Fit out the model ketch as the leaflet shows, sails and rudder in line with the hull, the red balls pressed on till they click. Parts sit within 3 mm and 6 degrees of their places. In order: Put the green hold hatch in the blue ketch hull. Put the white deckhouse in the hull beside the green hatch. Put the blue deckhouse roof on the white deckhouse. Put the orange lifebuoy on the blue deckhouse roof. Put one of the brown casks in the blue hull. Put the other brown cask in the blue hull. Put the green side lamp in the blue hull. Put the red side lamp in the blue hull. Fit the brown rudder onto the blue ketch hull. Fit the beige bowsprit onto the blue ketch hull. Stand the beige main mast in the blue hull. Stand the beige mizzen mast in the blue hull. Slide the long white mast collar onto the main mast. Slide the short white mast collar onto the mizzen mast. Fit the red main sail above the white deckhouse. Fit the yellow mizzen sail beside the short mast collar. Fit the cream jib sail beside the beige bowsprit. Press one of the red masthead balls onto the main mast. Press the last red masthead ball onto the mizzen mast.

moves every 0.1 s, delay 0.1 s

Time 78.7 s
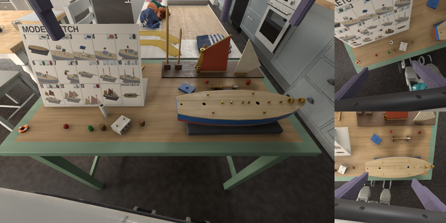C551 R545528334500600499599500484128e582494278 L431530321501600501599499484128e389481261 E509551

hold
R500498500 L500498500
R500492500e500492500 L500493500e500493500
R500485500e501484500 L500485500e500484500
R500479500e500479500 L500479500e500479500
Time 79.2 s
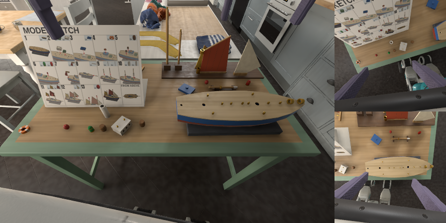C551 R545528334500600499599500484128e582494278 L431530322501600501599499484128e389481261 E509551

R500475500e498478500 L500475500e501478500
R500475500e498477500 L500475500e501478500
R500477500e499478500 L500477500e501478500
R500479500e500479500 L500479500e500479500
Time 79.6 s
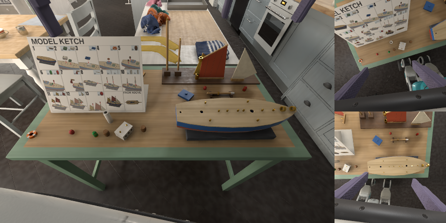C551 R545527334500600499599500484128e581494278 L430528322501600501599499484128e390481261 E509551

R500479500e500479500 L500479500e500479500
R499480500e500479500 L500480500e500479500
R500479500e500479500 L500479500e500479500
R500479500e500479500 L500479500e500479500
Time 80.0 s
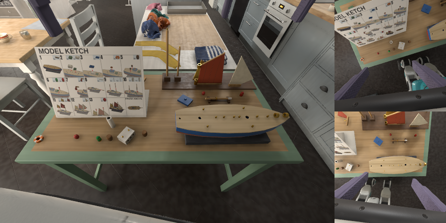C551 R545527334500600499599499484128e581494278 L430528321501600501599499484128e390481261 E509551

R500480500e500480500 L500480500e500479500
R500483500e502481500 L500483500e499481500
R500489500e504485500 L500489500e498484500
hold
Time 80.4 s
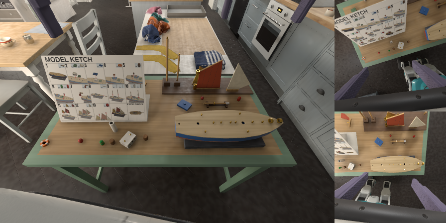C551 R545528334500600499599499484128e582494278 L430530322501600501599499484128e389481261 E509551

hold
hold
hold
hold
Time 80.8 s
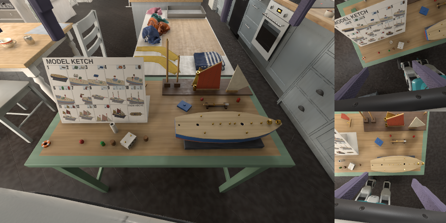C551 R545528334500600499599500484128e582494278 L430530321501600501599499484128e389481261 E509551

B502500500
B511500500
B526500500
B541500500
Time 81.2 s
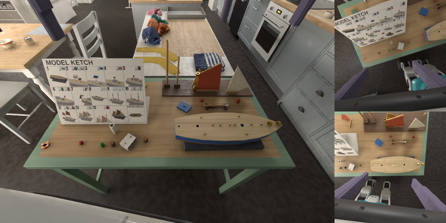C550 R545528334501600500599499484128e582494279 L430530322501600502599499484128e389481262 E509551

B551500500
B555500501
B554500501
L500499499 B547500500
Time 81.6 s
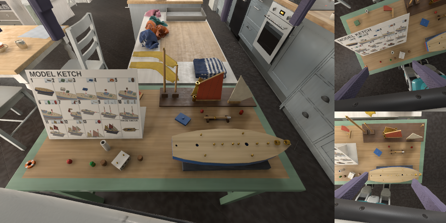C551 R545528334500600499599500484128e582494278 L430530321501600501599499484128e389481261 E509551

B535500500
B519500500
B505500497
B499500485
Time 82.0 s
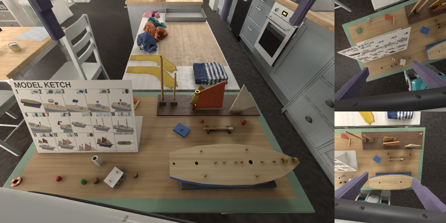C551 R545528334500600499599499484128e582494277 L430530321501600501599499484128e389481260 E509551

B498500469
R502501501 L502500502 B499500453
B500500441
R502500500 L502500500 B501500435
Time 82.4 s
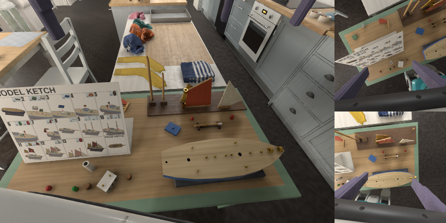C551 R545528334501600499599499484128e582494277 L431530322501600501599499484128e389481261 E509551

R501499499 B501500434
B501500438
B500500447
R499500500 B500500460
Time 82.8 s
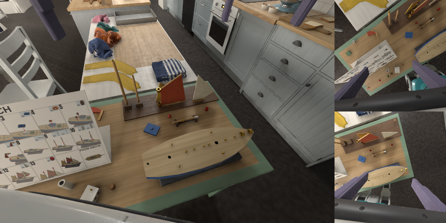C551 R546528334500600499599500484128e581494279 L431530322501600501599500484128e388481259 E509551

B500500476
R498500500 L498500499
R498500501
hold
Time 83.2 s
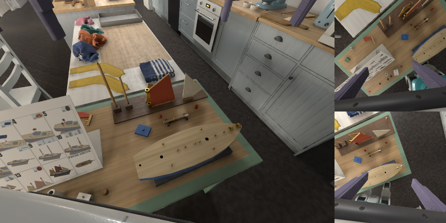C551 R545528334500600499599500484128e582494278 L431530321501600501599500484128e389481261 E509551

hold
hold
hold
hold
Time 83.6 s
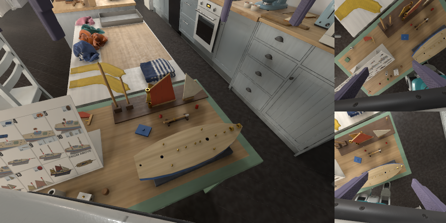C551 R545528334500600499599499484128e582494278 L431530321501600501599499484128e389481261 E509551

hold
L499500500
L497499501501499500500
L493497502502498500500
L489496502502497500500
L484494502503496500500e496500491
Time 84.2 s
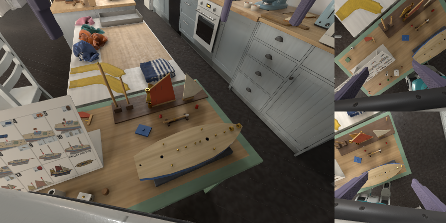C551 R545528334500600499599500484128e582494278 L429529322501600503599500486128e388482259 E509551

L480493503504495500500e495500487
L477492503504494500500e493501486
L472491503505493500500e491503485
L468490502506492499500e490505483
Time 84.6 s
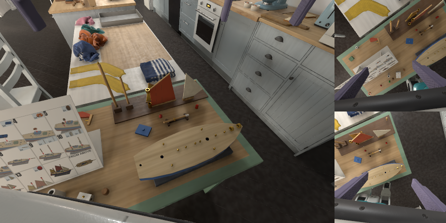C551 R545528334500600499599500484128e582494278 L419526323501600509600500494128e385482253 E509551

L464490500506491499500e489506481
L461491499506491499500e489507481
L458493498506490499500e488509480
L455494496506489499500e488511479
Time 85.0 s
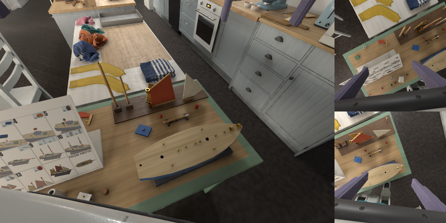C551 R545528334500600499599500484128e582494278 L403522323501598518600497507128e379486245 E509551

L453496493506489498500e487513479
L452499491505489498500e487516480
L451503490505489498500e487518481
L452507490505489497500e487521482
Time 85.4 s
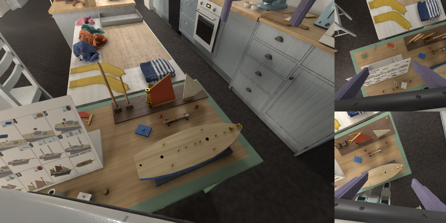C551 R545528334500600499599500484128e582494278 L385521320501597526597493522128e375491238 E509551

L453511489504489496500e487522483
L454516488503490496500e488524486
L456520489502491496500
L460524490502491496500
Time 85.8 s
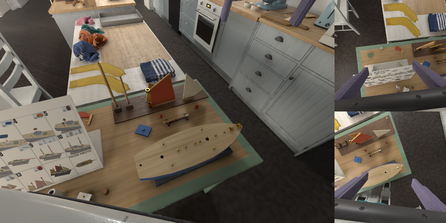C551 R545528334500600499599500484128e582494278 L362526315503594533591483537128e368505229 E509551

L464527491501492496500e489528493
L468530493500494496500e490529498
L472533497500495496500e492528501
L476534500499495497500e493527504
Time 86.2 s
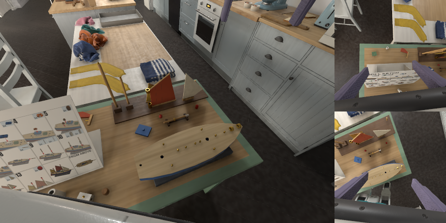C551 R545528334500600499599500484128e582494278 L346539311507593536585476546128e363517228 E509551

L481533503499496497500e493526508
L485531505498498498500e495524510
L488530508498499499500e496521513
L491528510498500499500e497520514
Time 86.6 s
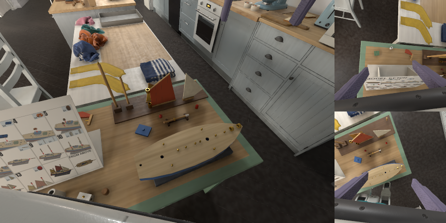C551 R545528334500600499599500484128e582494278 L338553313510593535582473550128e361528232 E509551

L493525512498500500500e497517516
L495521513497501501500e499513517
L497517514497501502500e499510518
L497514515497501503500e500509518
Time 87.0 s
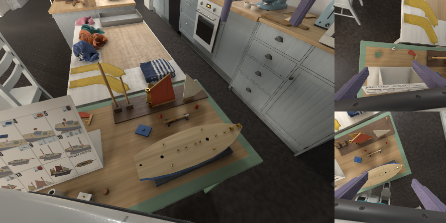C551 R545528334500600499599500484128e582494278 L336563318510594532583474550128e360534239 E509551

Re500501500 L497510515498502503500e501506517
L497507514498502504500e501503516
Re501501500 L497503514499502505500e502501515
L496501513499501505500
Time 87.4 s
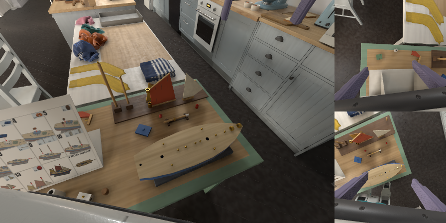C551 R545527334500600499599500484128e582494278 L334567325506596528585480549128e361535247 E509551

L495497511499501505500
L495496509498501506500
L495494509498501506500
L495494508499501505500
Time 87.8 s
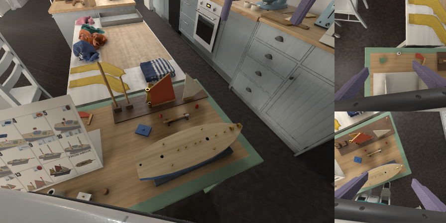C551 R545528334500600499599500484128e582494278 L332566329499597526587488548128e362534252 E509551

L494493506500500505500
L494492505500500505500e501494505
L495492504499500504500e502494506
L495493503499500503500e502496505
